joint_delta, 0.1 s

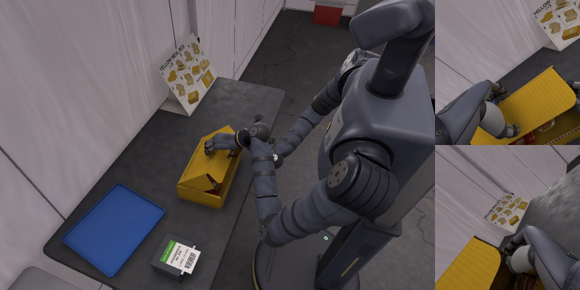R joints 12 33 -71 93 111 85 23, 486 -186 883, 96 28 1, 28 -96 1, 0, tips 15 38 124, 20 51 126, 4 52 124, -12 50 122, -28 57 109. L joints 22 3 -57 109 158 91 -126, 476 -46 942, 24 0 -97, -97 -1 -24, 63, tips 15 -7 125, 21 -86 125, 4 -86 125, -13 -86 121, -27 -88 109. Torso joints 780. Base. Camera 219 621 1759, 25 -63 -73, -94 -34 -3

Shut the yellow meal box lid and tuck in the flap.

R499502500503501498502500t504529485i499481491m500495497r501497499l501498499 L503499506489509493499485t502493500i500500500m501501500r500500500l500500500 B500500500
